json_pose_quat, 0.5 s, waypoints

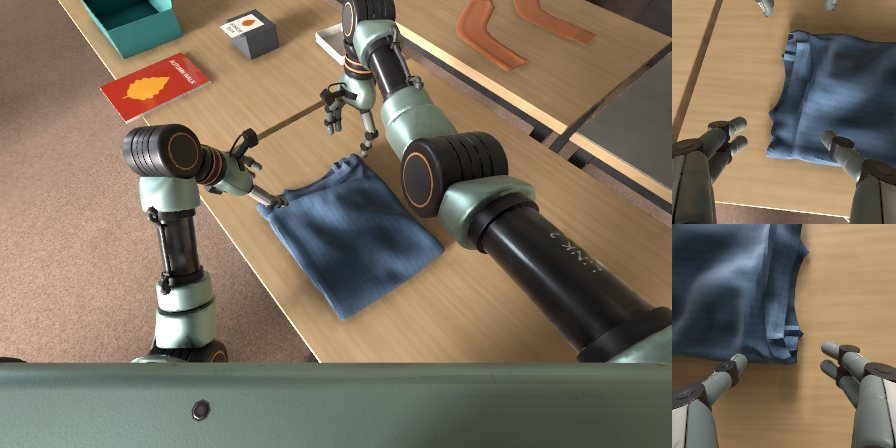R 630 -28 884, -15 10 -98, 77 64 -5, 81, tips 0 -50 145, 12 48 146, -12 48 146. L 500 140 885, 39 -37 -84, -75 -66 -6, 82, tips 0 50 146, 12 -48 146, -12 -49 147. Base. Head 0 60. Camera 121 1 1396, 49 0 -87, 0 -100 0
{"right": {"position": [0.630, -0.028, 0.884], "rotation": [0.089, -0.426, -0.900, -0.013], "gripper": 0.081, "thumb": [0.000, -0.050, 0.145], "index": [0.012, 0.048, 0.146], "middle": [-0.012, 0.048, 0.146]}, "left": {"position": [0.500, 0.140, 0.885], "rotation": [0.092, 0.871, -0.402, 0.267], "gripper": 0.082, "thumb": [0.000, 0.050, 0.146], "index": [0.012, -0.048, 0.146], "middle": [-0.012, -0.049, 0.147]}, "base": [0.000, 0.000, 0.000], "head": [0.000, 1.050]}

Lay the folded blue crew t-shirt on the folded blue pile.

{"right": {"position": [0.628, -0.031, 0.837], "rotation": [0.072, -0.427, -0.901, -0.016], "gripper": 0.082, "thumb": [0.000, -0.049, 0.145], "index": [0.012, 0.049, 0.146], "middle": [-0.012, 0.049, 0.146]}, "left": {"position": [0.515, 0.151, 0.819], "rotation": [0.072, 0.891, -0.425, 0.143], "thumb": [0.000, 0.051, 0.146], "index": [0.012, -0.049, 0.146]}, "head": [0.000, 1.049]}
